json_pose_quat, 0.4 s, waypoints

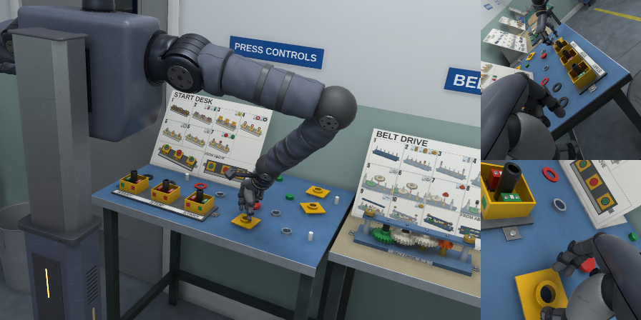R 318 -313 41, 2 1 -100, 82 57 2, 45, tips 15 16 125, 24 75 126, 6 77 125, -10 41 66, -21 39 59. L 398 359 171, -5 -26 -97, 16 95 -26, 19, tips 15 -23 125, 15 -70 125, 6 -43 74, -10 -41 66, -22 -39 59. Camera -843 -676 700, 88 30 -38, 36 -93 8
{"right": {"position": [0.318, -0.313, 0.041], "rotation": [0.004, 0.462, 0.887, 0.009], "gripper": 0.045, "thumb": [0.015, 0.016, 0.125], "index": [0.024, 0.075, 0.126], "middle": [0.006, 0.077, 0.125], "ring": [-0.010, 0.041, 0.066], "little": [-0.021, 0.039, 0.059]}, "left": {"position": [0.398, 0.359, 0.171], "rotation": [0.012, -0.084, -0.988, 0.130], "gripper": 0.019, "thumb": [0.015, -0.023, 0.125], "index": [0.015, -0.070, 0.125], "middle": [0.006, -0.043, 0.074], "ring": [-0.010, -0.041, 0.066], "little": [-0.022, -0.039, 0.059]}}

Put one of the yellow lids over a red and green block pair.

{"right": {"position": [0.316, -0.313, 0.023], "rotation": [0.008, 0.464, 0.886, 0.014], "gripper": 0.054, "thumb": [0.015, 0.012, 0.124], "index": [0.024, 0.081, 0.125], "middle": [0.006, 0.081, 0.125]}, "left": {"ring": [-0.010, -0.040, 0.065], "little": [-0.021, -0.039, 0.059]}}
